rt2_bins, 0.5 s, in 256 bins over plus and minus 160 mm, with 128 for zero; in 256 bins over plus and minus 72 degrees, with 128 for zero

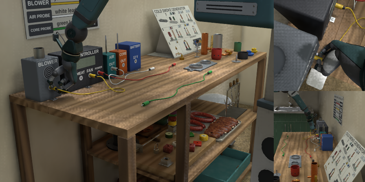R 599 424 837, 20 74 -64, 16 -67 -73, 1, tips 16 35 105, 19 57 108, 7 45 62. Base. Camera -510 832 1192, 78 -55 -30, -58 -81 -2

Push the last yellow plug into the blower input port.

0 128 130 131 128 128 128 255 128 128 128 128 128 128 128 128 128 128 128 128
